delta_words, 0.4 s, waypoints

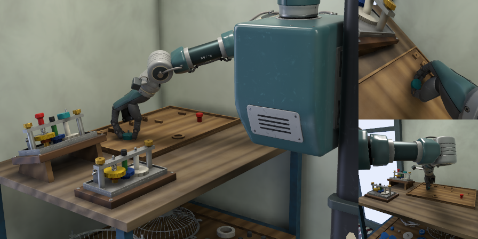R -161 493 1614, 0 100 0, -91 0 42, 25, tips 15 25 124, 24 64 126, 6 66 125, -10 40 60, -21 40 55. Camera 518, -1 27 96, 100 3 0

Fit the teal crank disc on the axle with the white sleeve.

R up 39 near 6 cw 1 close 14t501511498i499494498m500496498r500501497l500501498
